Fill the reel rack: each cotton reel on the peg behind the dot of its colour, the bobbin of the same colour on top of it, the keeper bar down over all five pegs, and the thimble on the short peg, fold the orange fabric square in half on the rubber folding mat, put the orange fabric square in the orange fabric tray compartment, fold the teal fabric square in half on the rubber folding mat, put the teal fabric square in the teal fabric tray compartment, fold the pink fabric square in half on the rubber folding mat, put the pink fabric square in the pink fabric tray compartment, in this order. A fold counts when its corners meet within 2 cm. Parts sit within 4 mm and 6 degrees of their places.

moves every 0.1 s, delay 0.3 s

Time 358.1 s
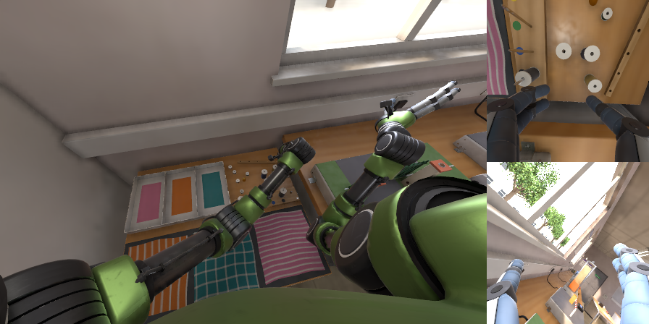C555 R635575366569464562522428434127t500425646i512574647m488574647e569651279 L544666359499600500483500598052t500535645i512466646m488466646e488630282 E490555

L497540509
L498539503
L499533500
L499524499
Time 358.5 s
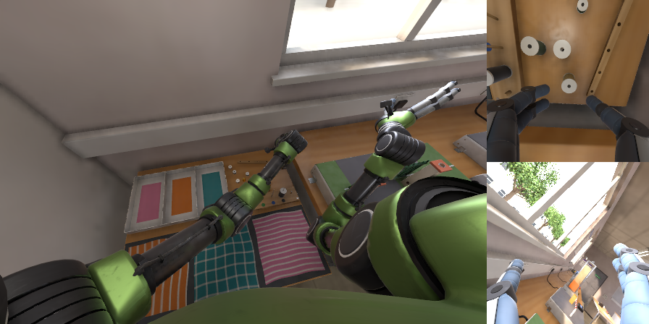C555 R635575366569464562522428434127t500425646i512574647m488574647e569651279 L542672371499600499483500598052t500535645i512466646m488466646e488623289 E490555

L499513499
L499505498
hold
hold
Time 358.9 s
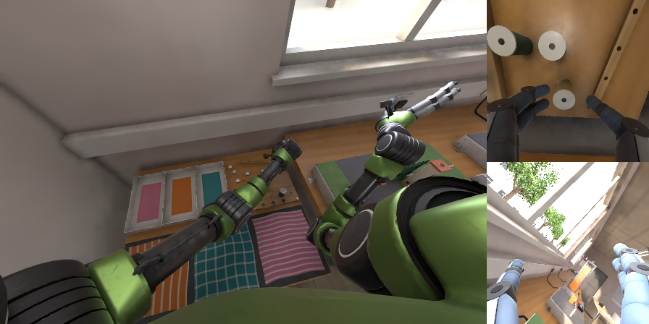C555 R635575366569464562522428434127t500425646i512574647m488574647e569651279 L542685373499600500482500598052t500535645i512466646m488466646e488622290 E490555

hold
L501499498t500496500i500504500m500504500
L502499497t500497500i500502500m500502500
Lt500494499i500504500m500505500
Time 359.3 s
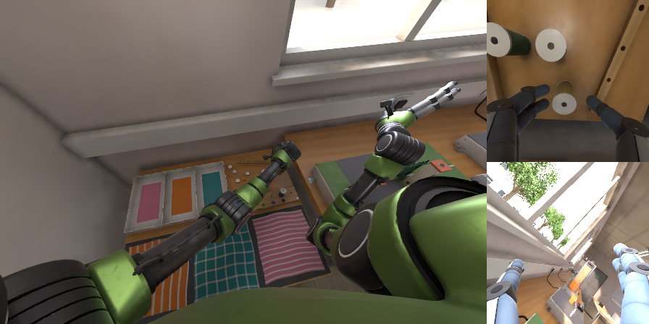C555 R635575366569464562522428434127t500425646i512574647m488574647e569651279 L542686372500600500482500598052t500535645i512466646m488466646e488623290 E490555

Lt500495500i500504500m500505500
Li500505500m500505500
Lt500497501i500504500m500505500
Lt500499500i500501500m500501500
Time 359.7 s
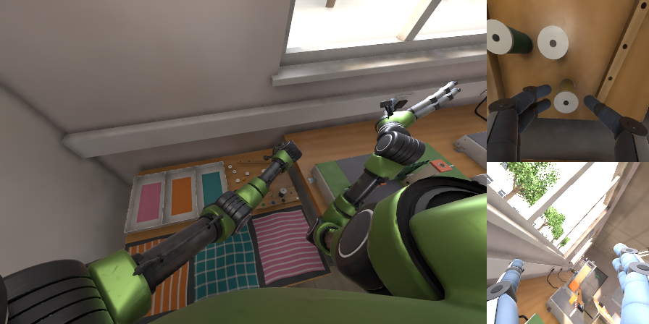C555 R635575366569464562522428434127t500425646i512574647m488574647e569651279 L542686372500600500482500598043t500530645i512470646m488470647e489622289 E490555

Lt500494498i500504499m500504499
Lt500498500i500501500m500501500
Lt500496499i500503499m500504499
Lt500497501i500503501m500504501
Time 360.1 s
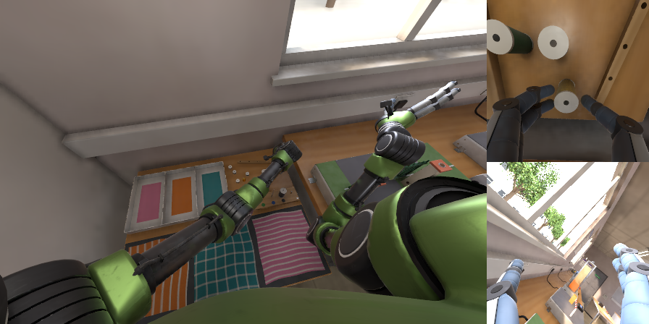C555 R635575366569464562522428434127t500425646i512574647m488574647e569651279 L542686372500600500482500598035t500526645i512473646m488474646e489622289 E490555

hold
Lt500497501i500503501m500504501
Lt500496500i500505500m500505500
Lt500495500i500505500m500506500
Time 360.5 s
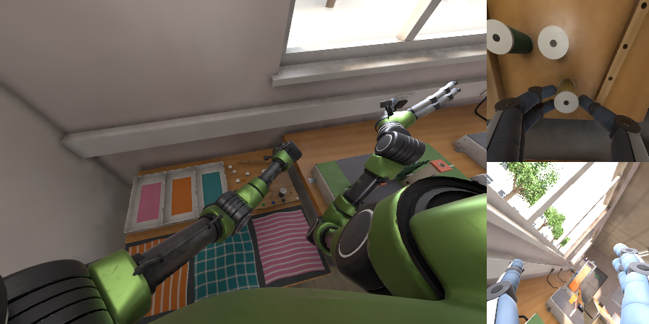C555 R635575366569464562522428434127t500425646i512574647m488574647e569651279 L542686372500600500482500598028t500522645i512476646m488478646e489622289 E490555

Lt500501500i500501500m500506500
Lt500498499i500503499m500502499
Lt500493497i500506498m500504498
Lt500488496i500508497m500505497
